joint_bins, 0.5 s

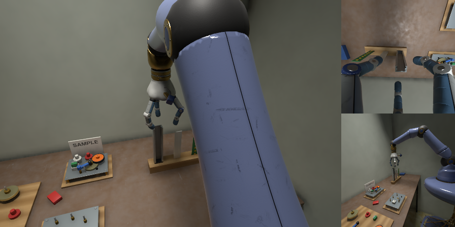R joints -17 34 -9 73 5 74 -68, 585 102 247, -1 -1 -100, 25 97 -1, 76, tips 0 -47 146, 40 23 146, -40 23 146. Torso joints 538. Base. Camera 37 113 586, 87 -7 -50, -7 -100 2

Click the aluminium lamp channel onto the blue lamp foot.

126 143 129 104 130 136 138 144 128 128 128 128 128 128 128 128 128 128 128 128 128
